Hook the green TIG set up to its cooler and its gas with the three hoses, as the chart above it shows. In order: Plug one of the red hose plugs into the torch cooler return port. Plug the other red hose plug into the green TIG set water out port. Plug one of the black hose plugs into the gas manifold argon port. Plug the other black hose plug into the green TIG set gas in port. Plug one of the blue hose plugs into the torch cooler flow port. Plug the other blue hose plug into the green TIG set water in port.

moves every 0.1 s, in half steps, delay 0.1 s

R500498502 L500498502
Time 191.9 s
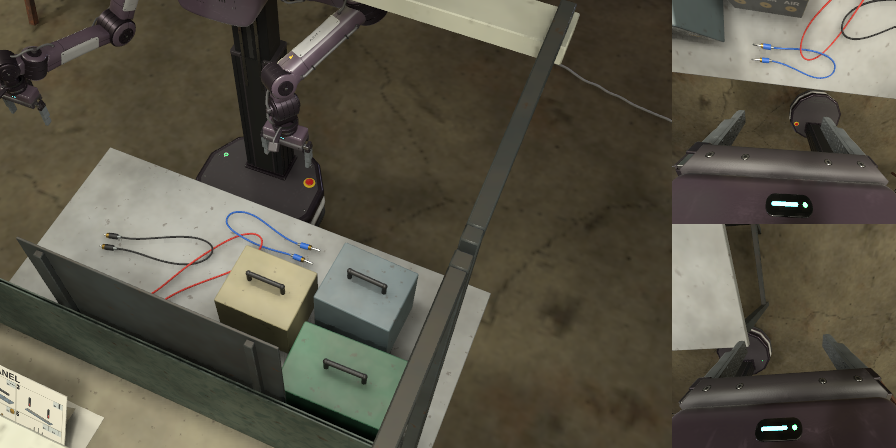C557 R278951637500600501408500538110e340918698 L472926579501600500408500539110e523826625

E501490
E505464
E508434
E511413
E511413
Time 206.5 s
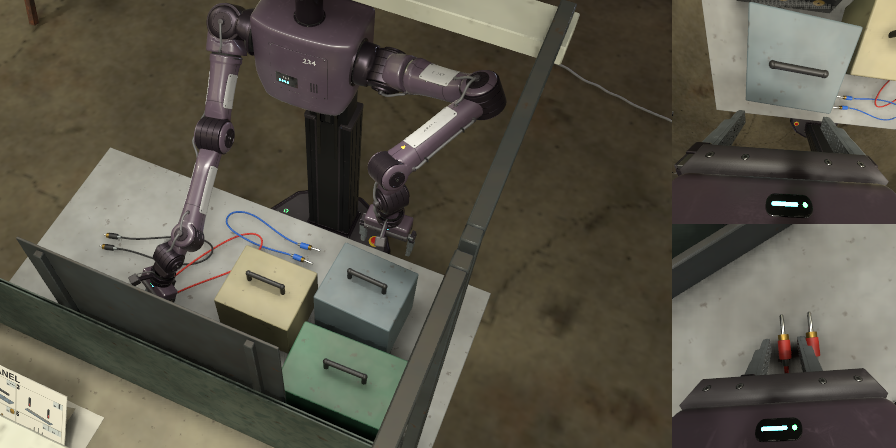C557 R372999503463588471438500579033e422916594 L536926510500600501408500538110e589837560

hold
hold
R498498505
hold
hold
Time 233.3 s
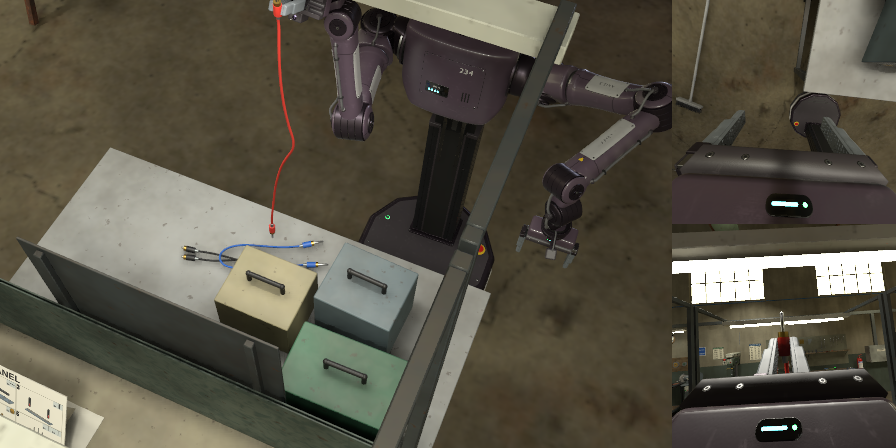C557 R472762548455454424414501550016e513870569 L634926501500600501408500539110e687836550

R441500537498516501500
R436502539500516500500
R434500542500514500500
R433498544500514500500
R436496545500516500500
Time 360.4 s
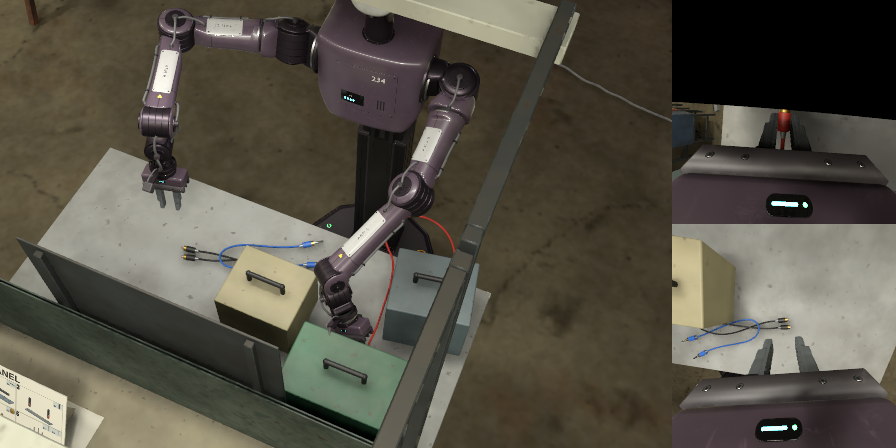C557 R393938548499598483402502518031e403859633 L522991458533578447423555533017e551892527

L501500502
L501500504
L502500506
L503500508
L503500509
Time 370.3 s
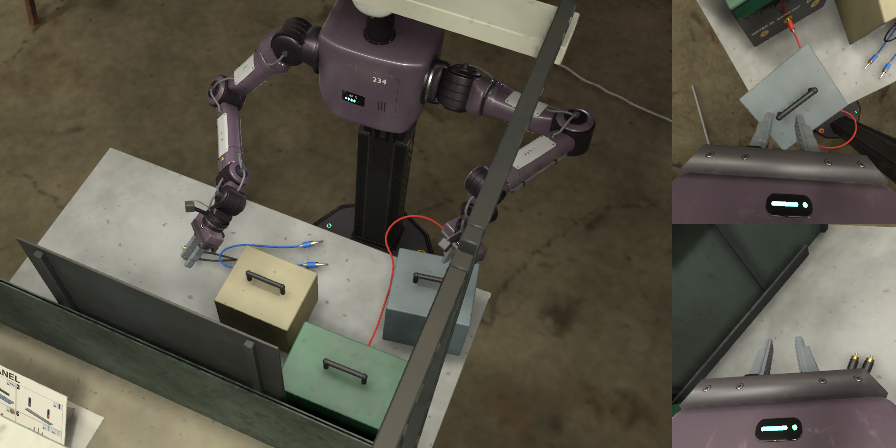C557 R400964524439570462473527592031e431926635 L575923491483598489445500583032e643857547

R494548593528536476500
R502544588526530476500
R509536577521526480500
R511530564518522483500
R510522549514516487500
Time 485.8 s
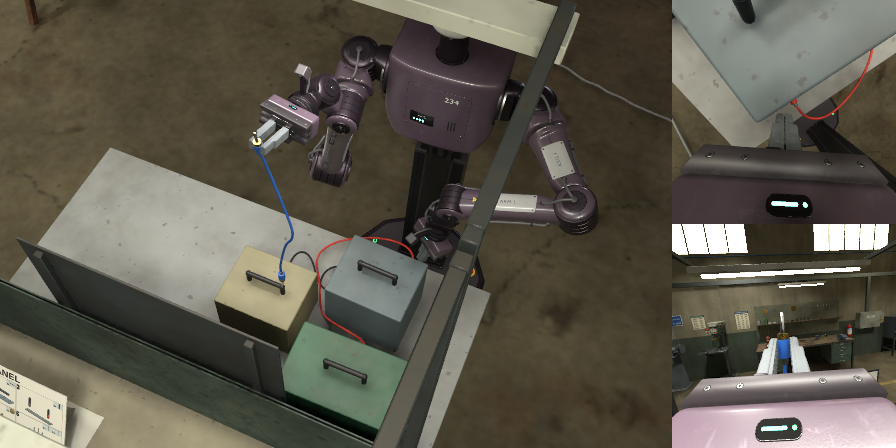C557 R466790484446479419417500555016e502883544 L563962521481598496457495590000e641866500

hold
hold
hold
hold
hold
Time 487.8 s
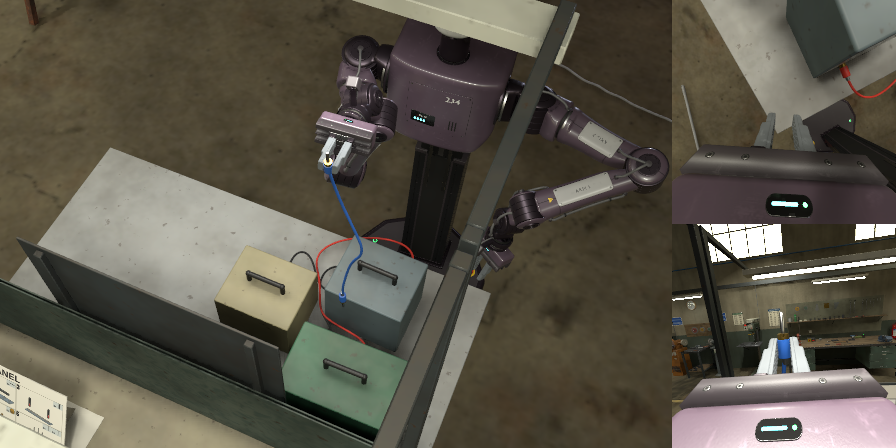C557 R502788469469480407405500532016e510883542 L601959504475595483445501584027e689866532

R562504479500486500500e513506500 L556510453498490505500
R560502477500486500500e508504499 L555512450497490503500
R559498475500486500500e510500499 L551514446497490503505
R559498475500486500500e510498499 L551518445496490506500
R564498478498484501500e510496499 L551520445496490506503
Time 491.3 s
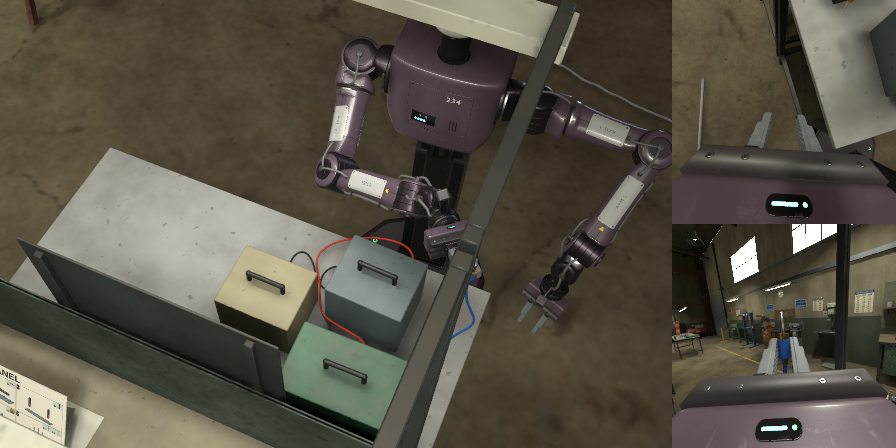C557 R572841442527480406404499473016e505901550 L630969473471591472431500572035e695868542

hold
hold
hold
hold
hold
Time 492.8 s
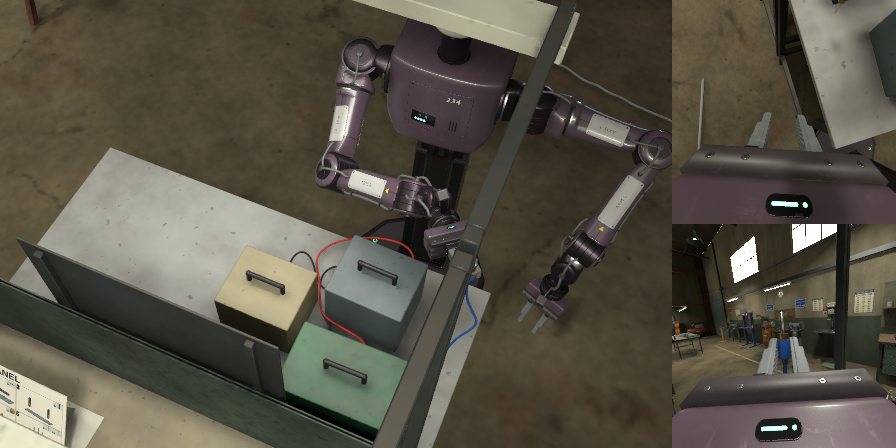C557 R572841441527480406404499473016e505901550 L630969473471591472431500572035e695868542

hold
hold
hold
hold
hold
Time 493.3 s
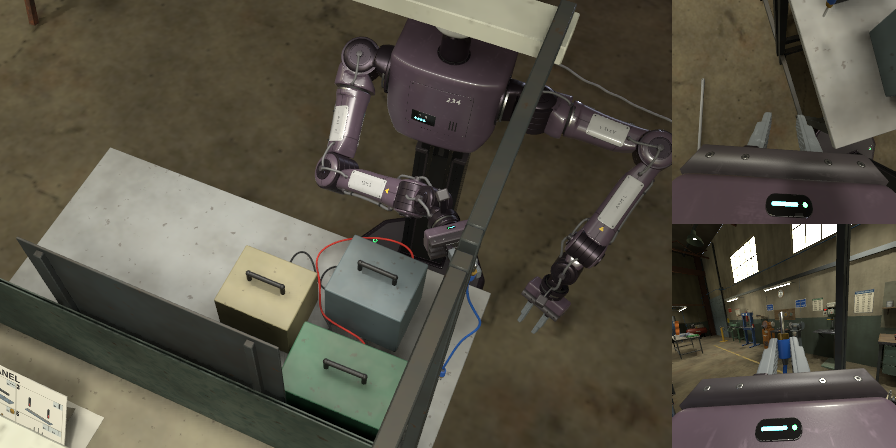C557 R572841441527480406404499473016e505901550 L630969473471591472431500572035e695868542

hold
hold
hold
hold
hold
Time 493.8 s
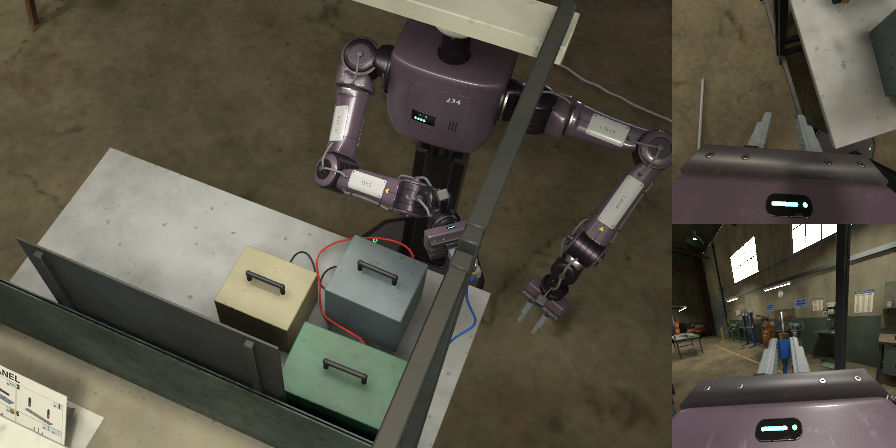C557 R572841441527480406404499473016e505901550 L630969473471591472431500572035e695868542

hold
hold
hold
hold
hold
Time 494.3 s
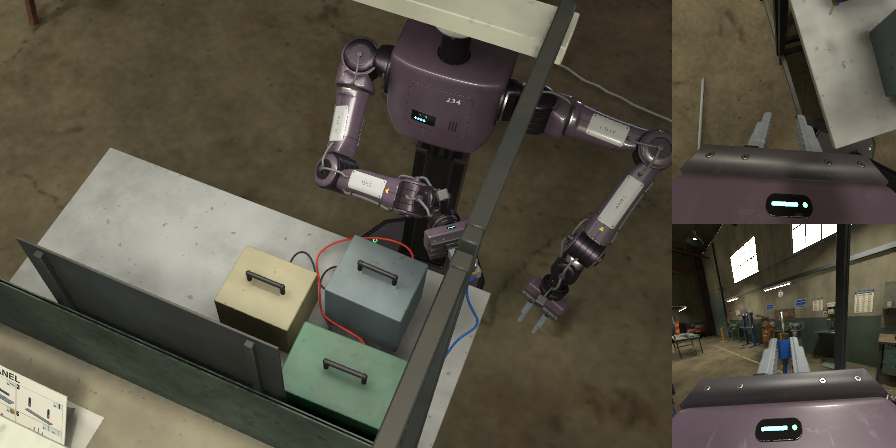C557 R572841441527480406404499473016e505901550 L630969473471591472431500572035e695868542

R498512507502500499500
R498526511
R498540513504500501500
R499546515506500500500
R503548520506500500500
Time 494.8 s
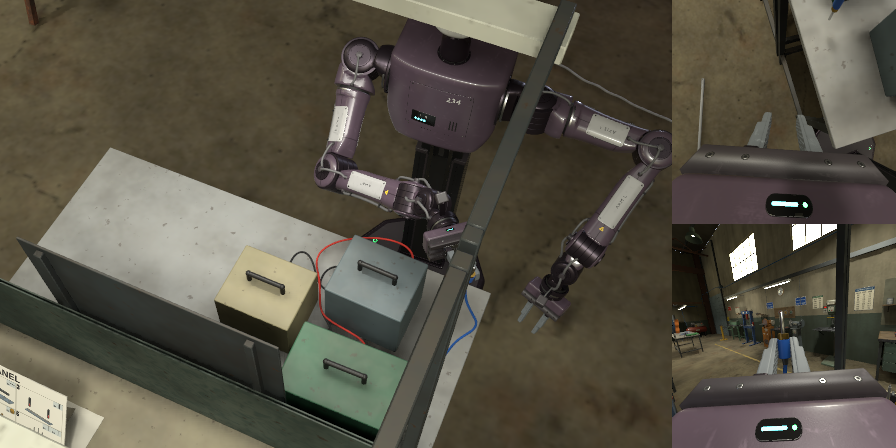C557 R572848443527483405404500473016e503905553 L630969473471591472431500572035e695868542

R507548525507500502500
R509542533510502503500e492514513
R511536538512502504500
R513534544514500504500
R512534549514500504500
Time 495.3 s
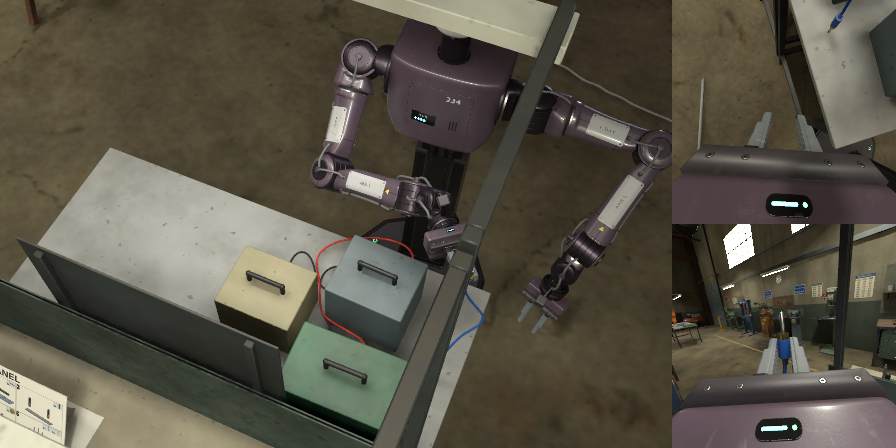C557 R574860451526492404404500474016e501911557 L630969473471591472431500572035e695868542

R514534548514502504500
R517536543514502504500
R516538539514502504500
R512542536516502503500
R510542535518504502500
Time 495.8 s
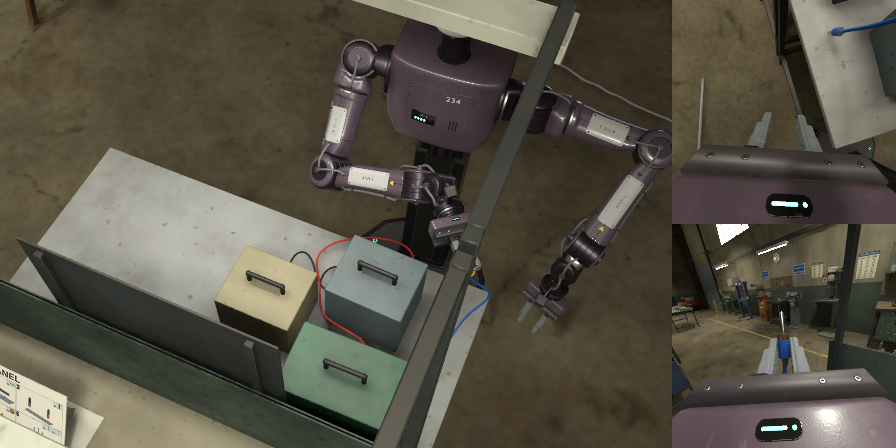C557 R578871462525506403403500475016e501914561 L630969473471591472431500572035e694868542

R507542533518504504500
R506542536518502504500
R503544535518504504500
R503546535518504504500
R503548535518504504500
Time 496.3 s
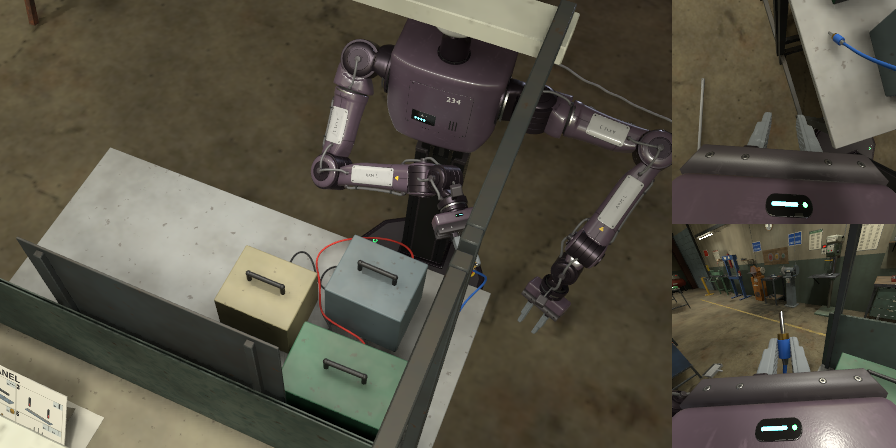C557 R580883471521524405402500478016e502917563 L630969473471591472431500572035e694868542

R505548534518504502500
R507548532518502502500
R507548532518502504500
R507548532516504505500
R502548531516506503500
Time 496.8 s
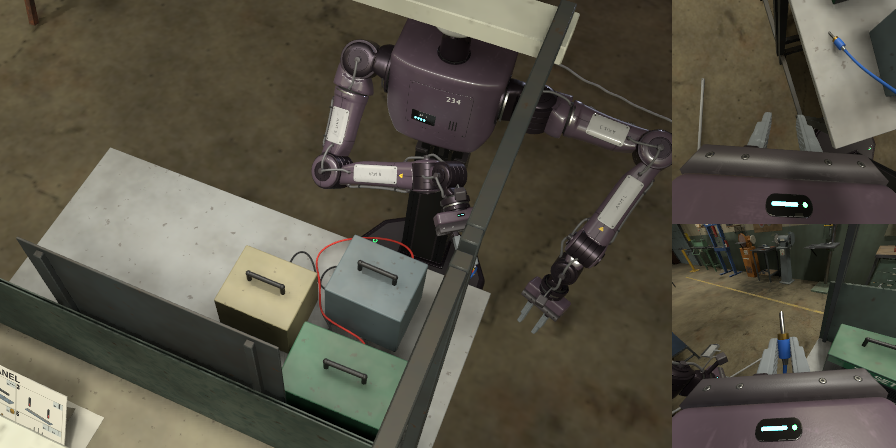C557 R582897479517540410402501481016e502919565 L630969473471591472431500572035e694868542

R500546532518506502500
R498548532517506500500
R496550533515506501500
R496552531516506503500
R496552531518506502500
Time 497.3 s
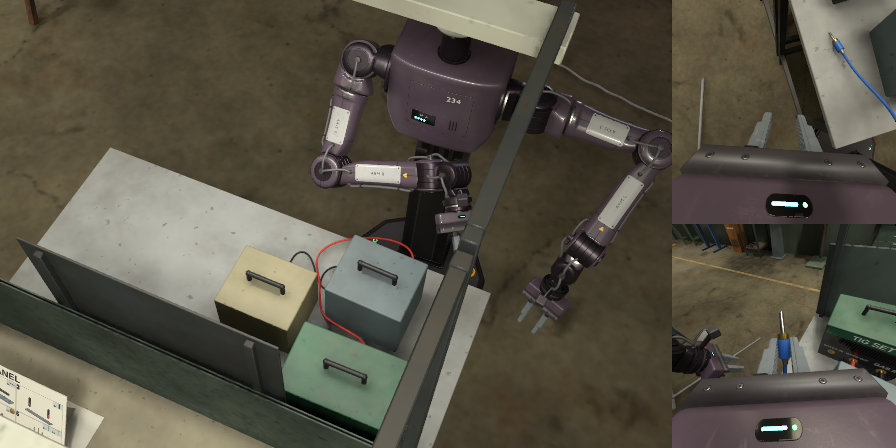C557 R582911487511554417401501487016e501920566 L630969473471591472431500572035e694868542

R494550532518506502500
R492550532517506500500
R490550531517506500500
R487546530516506503500
R487538524511506502500
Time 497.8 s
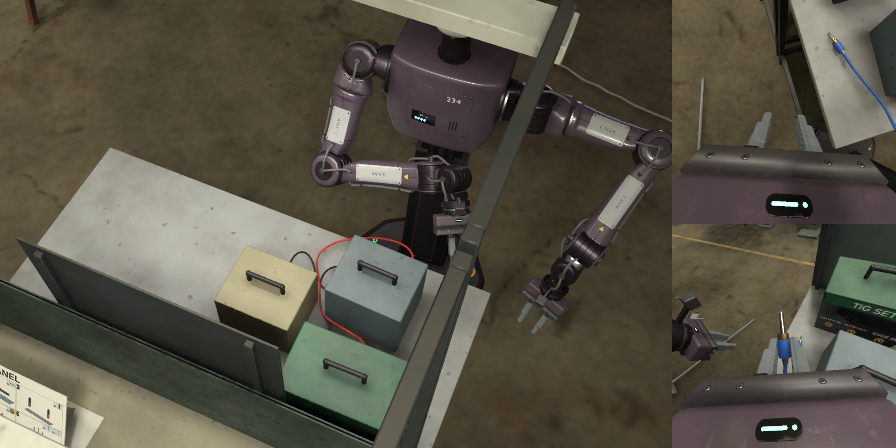C557 R580926495506567426400501493016e501924571 L630969473471591472431500572035e694868542

R491526516509504501500
R495512510
hold
hold
hold
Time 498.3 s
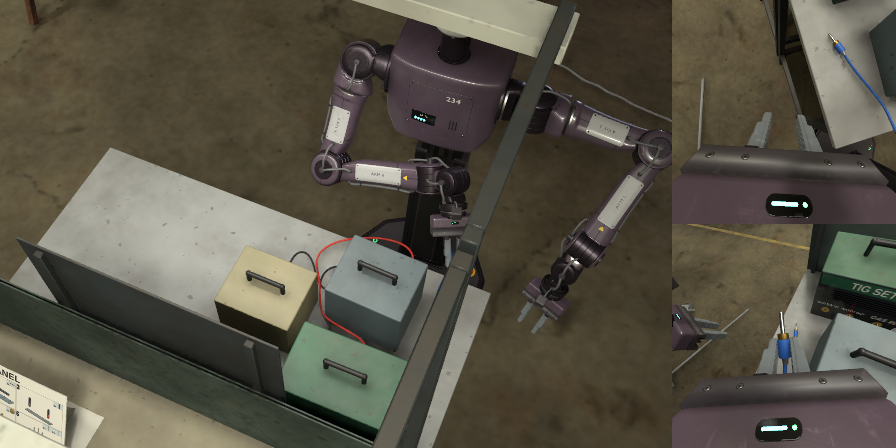C557 R579931497504571430400500495016e501925572 L630969473471591472431500572035e694868542

hold
R491506511502502499500
R481514524506506500500
R473520532510508499500
R469524538512508498500
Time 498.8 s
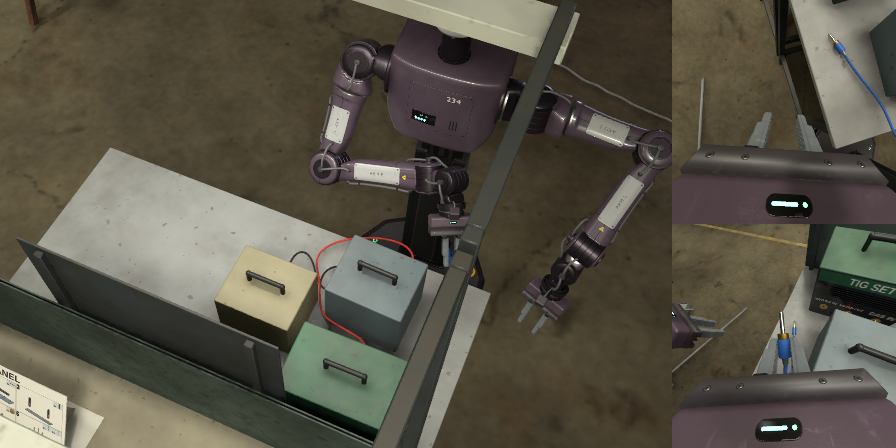C557 R576933500502573432400500498016e499925574 L630969473471591472431500572035e694868542

R468528543513510500500
R469530545513510500500
R467530541513510500500
R467532541513510500500
R468532543512510498500
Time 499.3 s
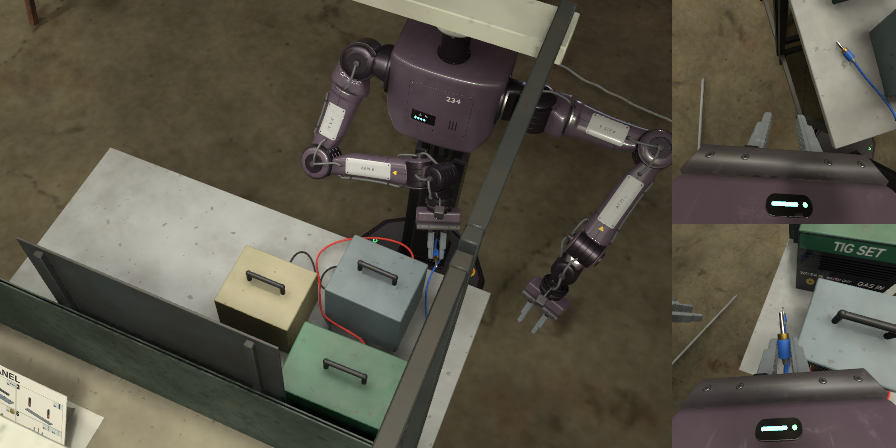C557 R567941511497581441400501507016e493927582 L630969473471591472431500572035e694868542

R469534545512510498500
R471534544513510500500
R474534541513510500500
R475534538513510500500
R475534538512510498500
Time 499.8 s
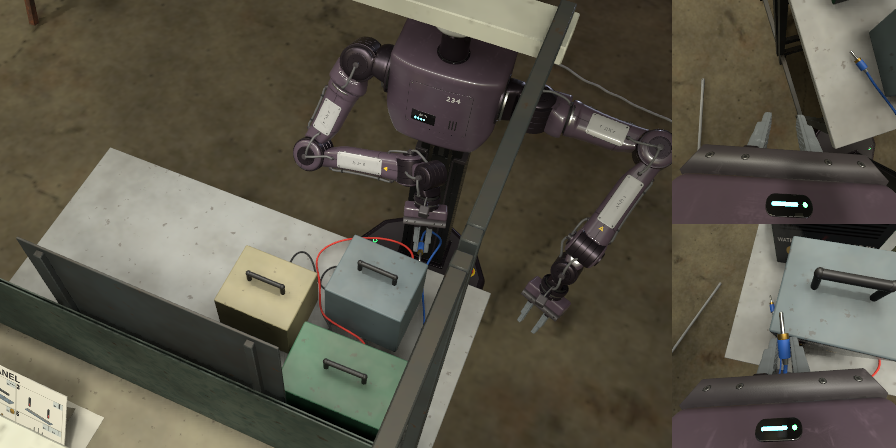C557 R559951521492587451401501516016e488928590 L630969473471591472431500572035e694868542

R473538539510510499500
R473540539506510500500
R473540539504510501500
R470546542506512500500
R469546540508514499500
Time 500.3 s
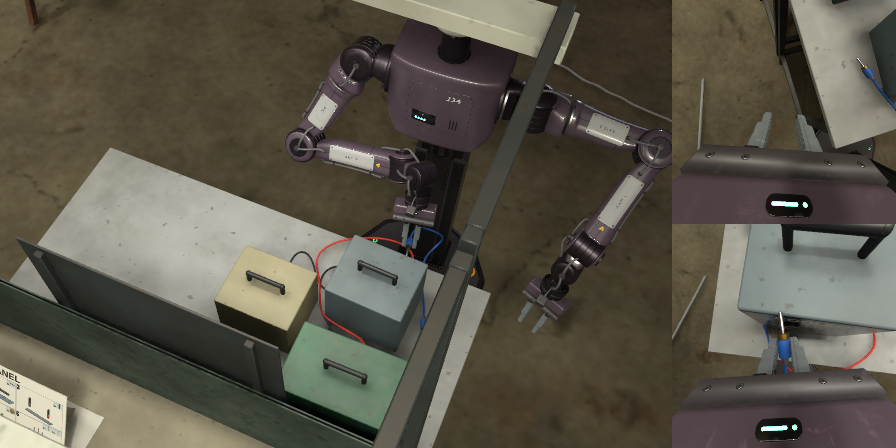C557 R553961531489590458403500525017e481927598 L630969473471591472431500572035e694868542

R473540539504512499500
R473540539502510499500
R472542537502512499500
R476544534502512499500
R478542529502510499500
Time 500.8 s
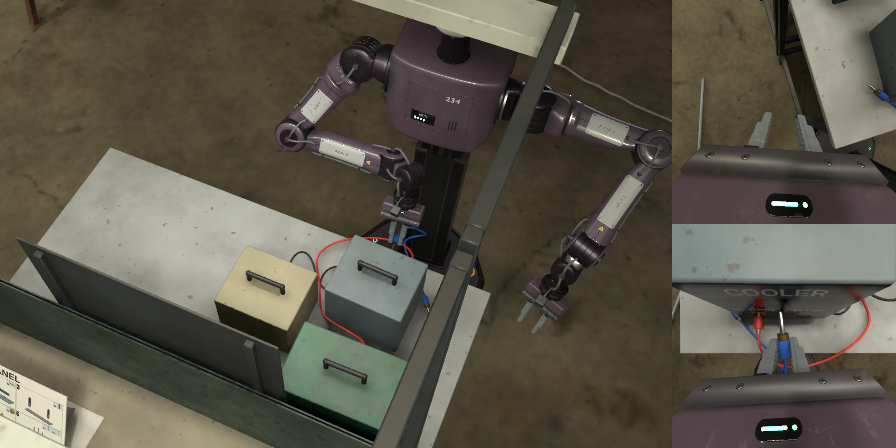C557 R545973541485591463407500537016e474923603 L630969473471591472431500572035e694868542

R479542524504510499500
R479546520504510499500
R481548513500506500500
R482548508
R485538505
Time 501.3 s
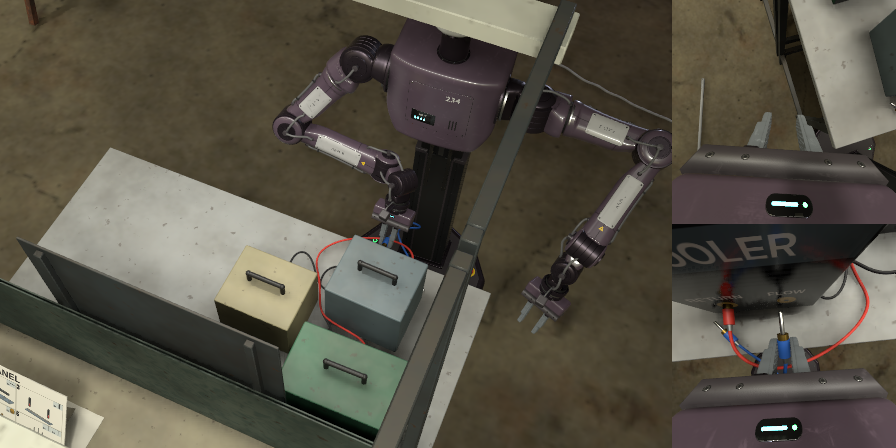C557 R540986545482592465410499544016e474924610 L630969473471591472431500572035e694868542

R491526503499500498500
R494514502
hold
hold
hold
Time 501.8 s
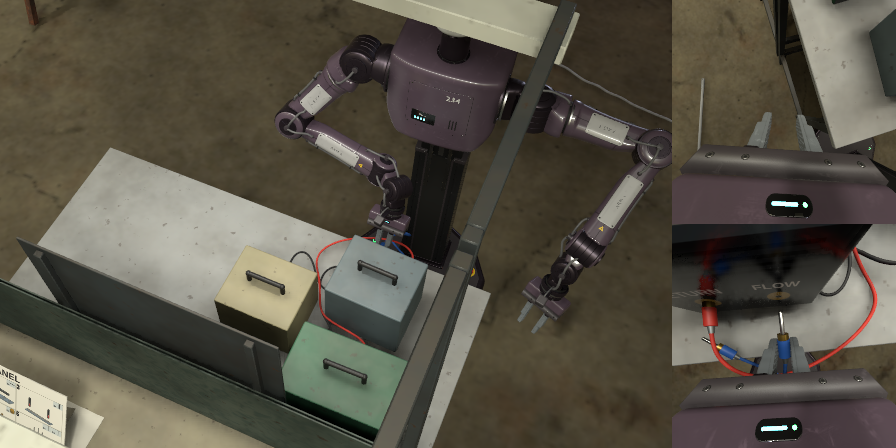C557 R538992545483592465410500544016e475925614 L630969473471591472431500572035e694868542

hold
hold
hold
hold
hold
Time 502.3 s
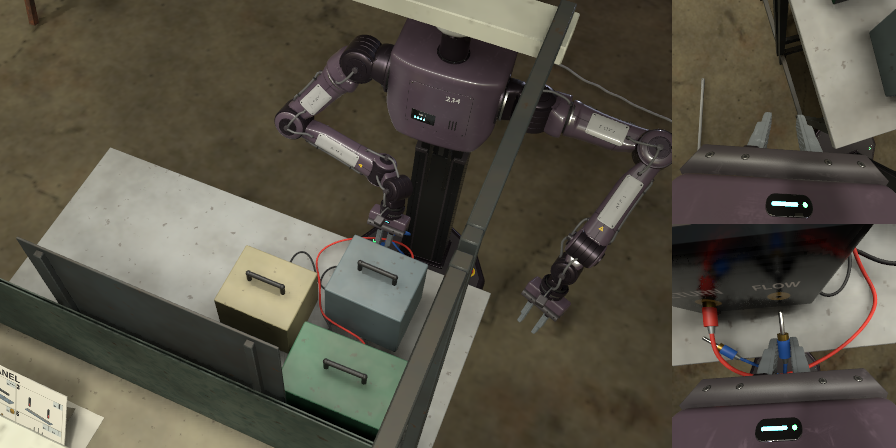C557 R538992545483592465410500544016e475925614 L630969473471591472431500572035e694868542

hold
hold
hold
hold
hold
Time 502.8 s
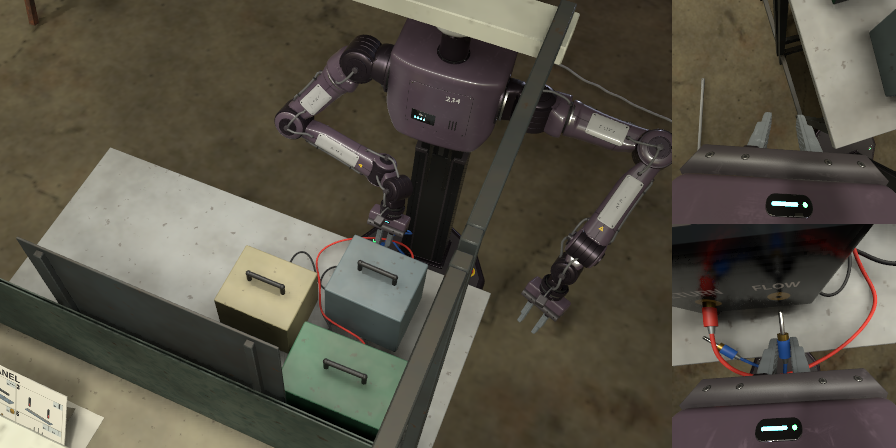C557 R538992545483592465410500544016e475925614 L630969473471591472431500572035e694868542

hold
hold
Re495496498
hold
Re494494500
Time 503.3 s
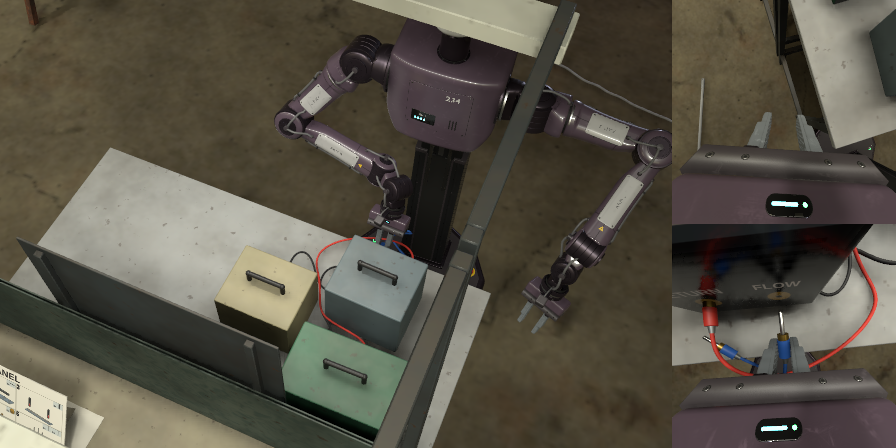C557 R538992545483592465410500544016e474924613 L630969473471591472431500572035e694868542

hold
Re494496500
R502490506
R499474503500496500500
R503460503502492499500
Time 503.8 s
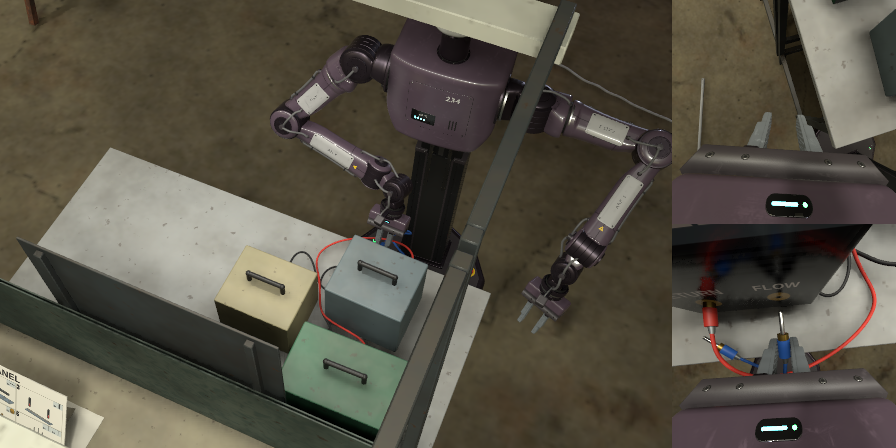C557 R538990545483592465410500543016e472923614 L630969473471592472431500572035e694868542

R507450502500488500500
R508444499500488500500
R508444497500488500500
R511446496500488500500
R514444493498488501500
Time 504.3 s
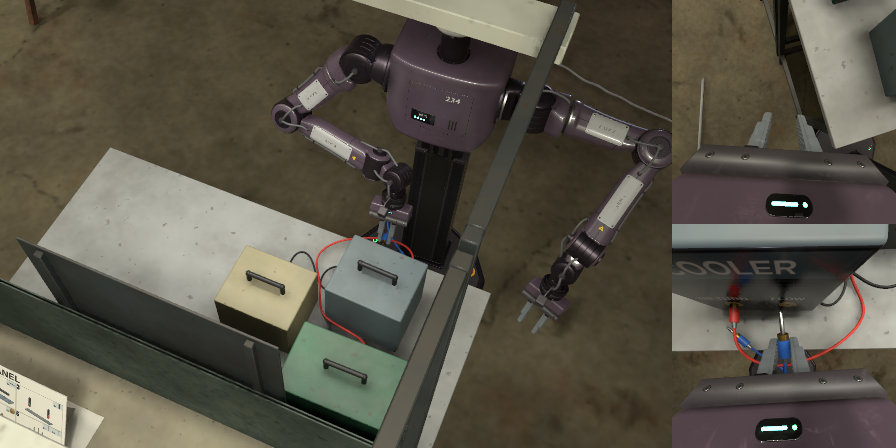C557 R540976545487592464406500533016e475924619 L630969473471591472431500572035e694868542

R516442492498486501500
R516442492496486501500
R516444492494488502500e521514495
R515444488494488502500
R518444485496486499500
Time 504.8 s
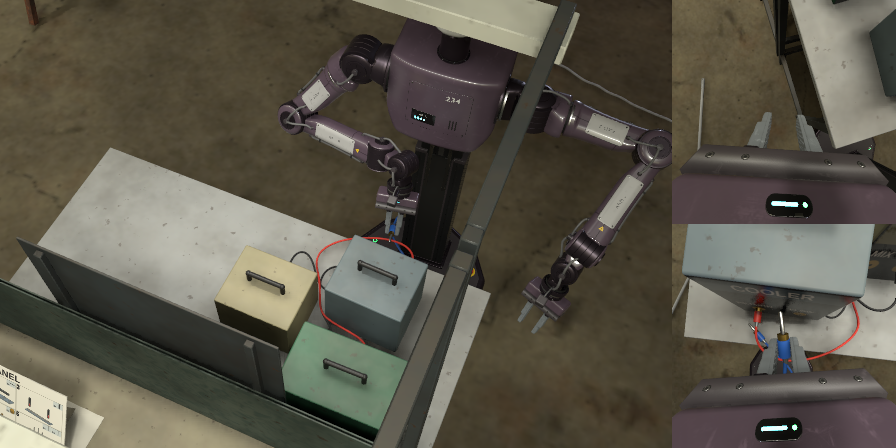C557 R545960542491591460402500521016e480928619 L630969473471591472431500572035e694868542

R519446483496486501500
R519450481494486502500
R517454475494486500500
R519460475494488500500
R519466476494490502500
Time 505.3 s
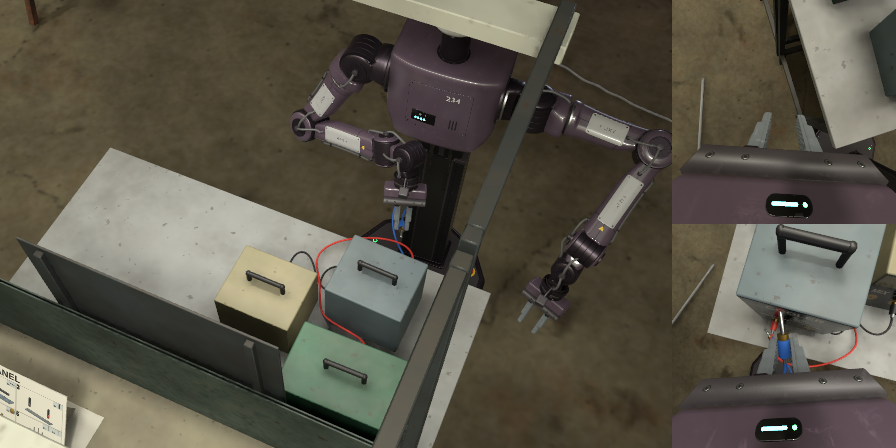C557 R550947535497589455400500508016e489934614 L630969473471591472431500572035e694868542

R518468473496492501500
R517472469496492499500
R517474463496492499500
R515474457496494499500
R513474451496494499500
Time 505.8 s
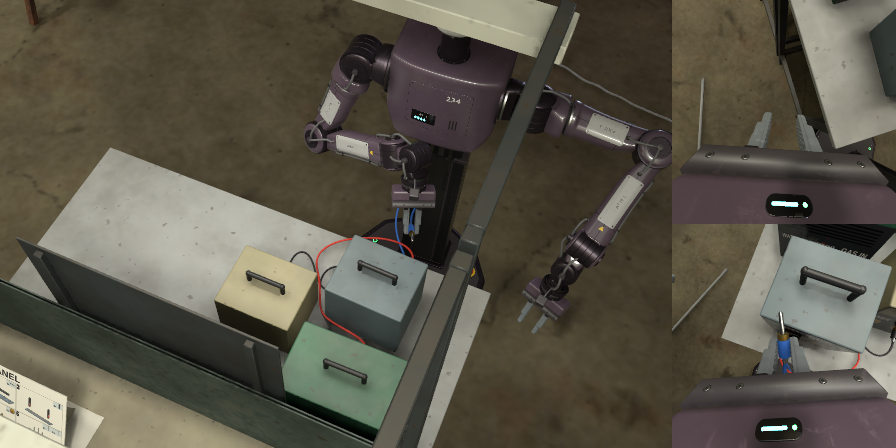C557 R555939526500587451400500500016e499937606 L630969473471591472431500572035e694868542

R511476446496492499500
R510480444496492499500
R510484442496494499500
R508488449496494499500
R504494463
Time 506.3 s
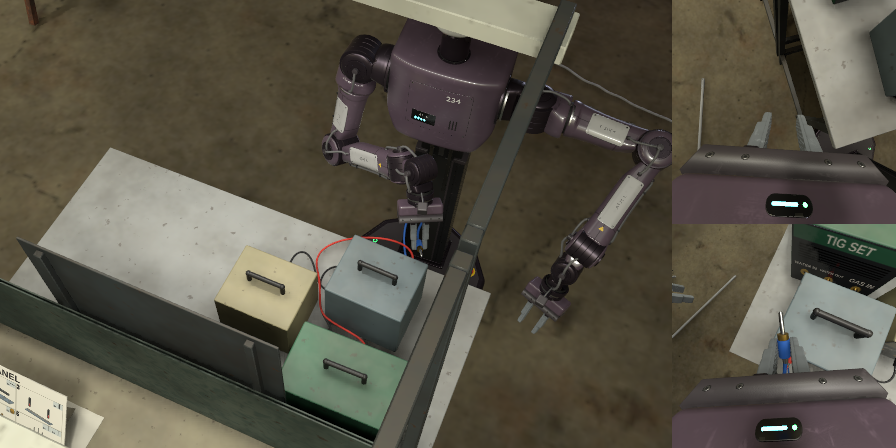C557 R559934510503586449400500493016e511938597 L630969473471591472431500572035e694868542

R502498480498498501500
hold
hold
hold
R499498503
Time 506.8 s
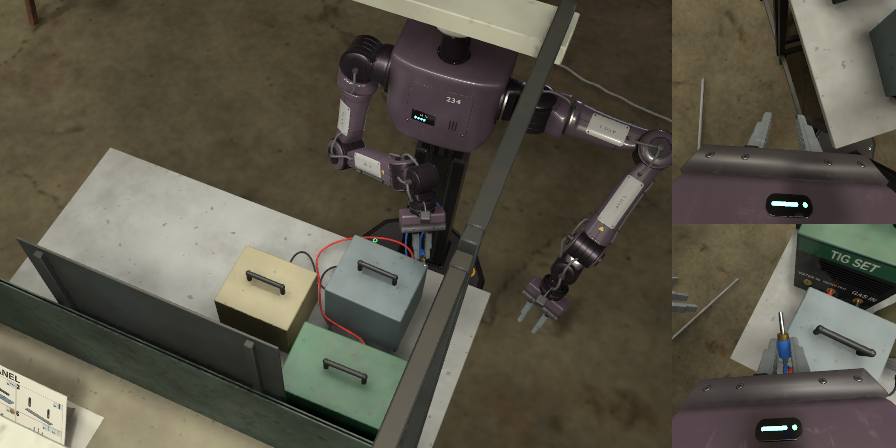C557 R559934506504585448400500492016e512938595 L630969473471591472431500572035e694868542

R503498501
R517496500496504499500
R532494500494508500500
R546490499492510501500
R555484500491512499500
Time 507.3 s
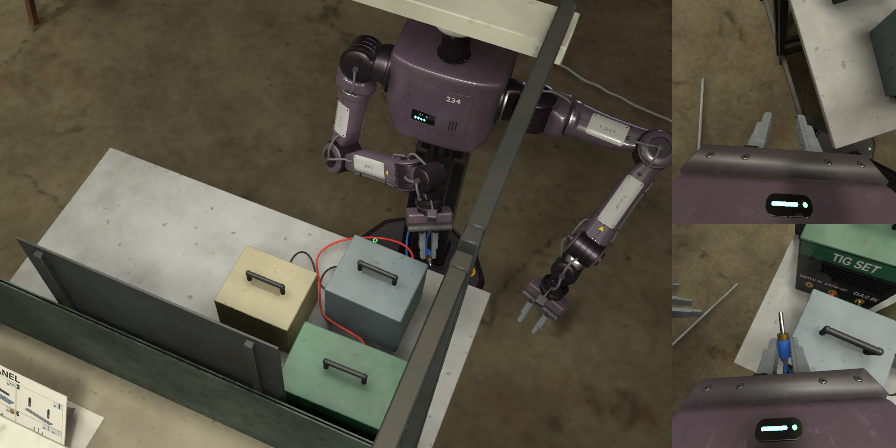C557 R566933505501583444400499497016e508935588 L630969473471591472431500572035e694868542

R555480500491512499500
R553478501491512499500
R548476498489512499500
R541474496490512501500
R534472495492512501500
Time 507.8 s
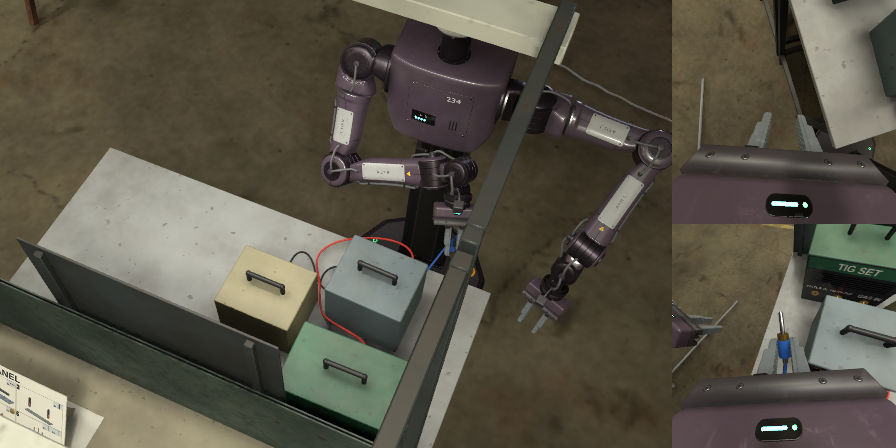C557 R580927504493577437400499509016e509925570 L630969473471591472431500572035e694868542

R532470493489510499500
R529468492485504499500
R526464489483496500500
R525458487481492500500
R523454488481490500500
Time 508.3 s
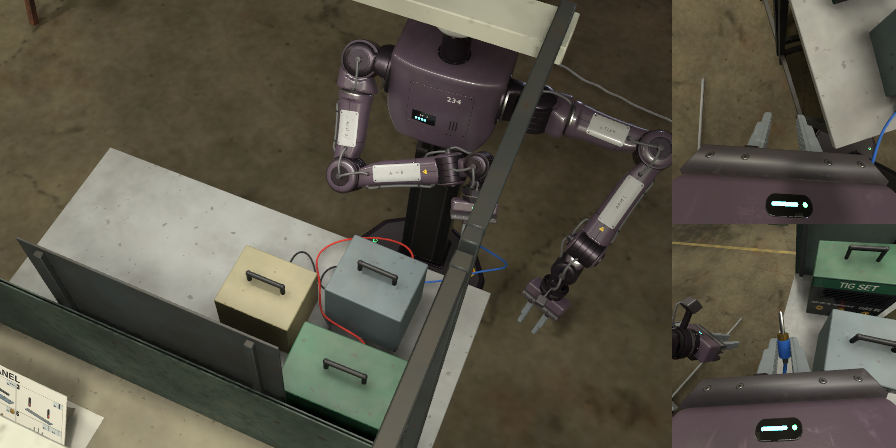C557 R588918500492568427401501511016e512917560 L630969473471591472431500572035e694868542

R522446484481490500500
R520442485481490500500
R520440485479490501500
R517440488479490501500
R513438487479490501500
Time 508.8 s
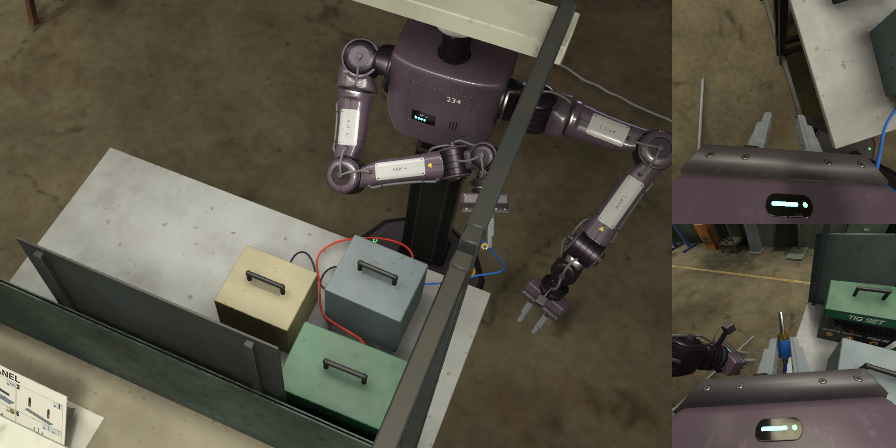C557 R594902495499553415400501502016e511908553 L630969473471591472431500572035e694868542

R508438487479490501500
R502440489479490501500
R499442492481490500500
R497442491483492500500
R495440491483494500500
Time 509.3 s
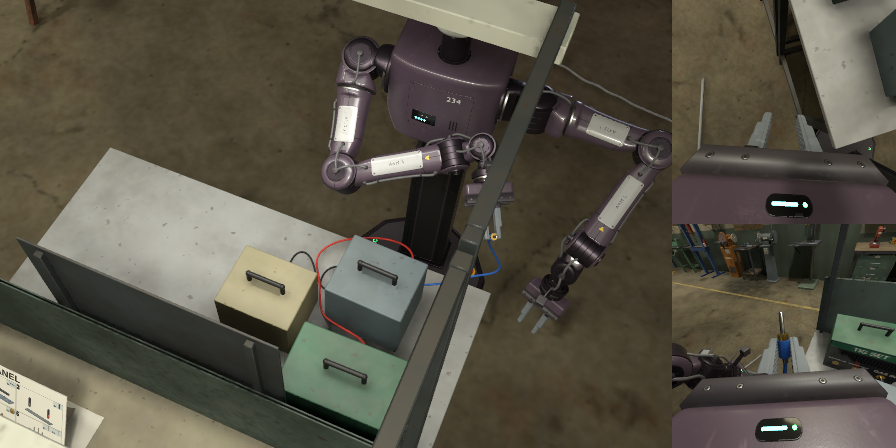C557 R595886491507537407400500492016e507899548 L630969473471591472431500572035e694868542

R494440489485494499500
R493440486484494497500
R492438482484494497500
R489436480484494497500
R488436479484494497500
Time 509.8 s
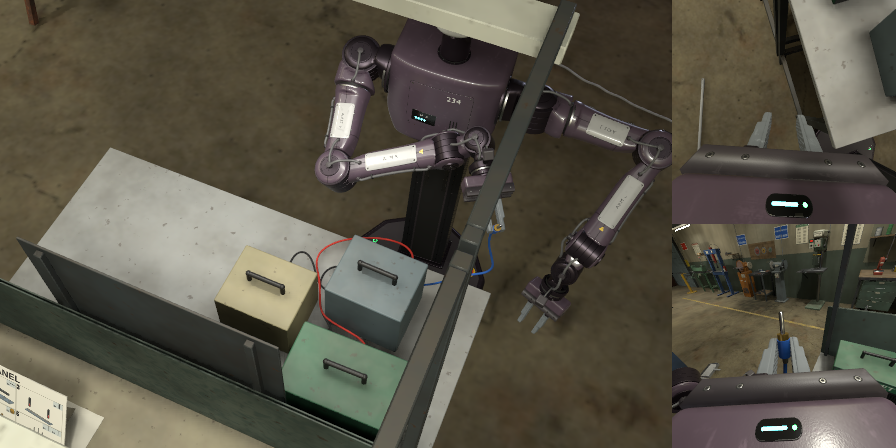C557 R594870486513522403401501487016e504893547 L630969473471591472431500572035e694868542

R490438478485494499500
R491440480485494499500
R489442480484494497500
R488448479484494497500
R487452475484494497500
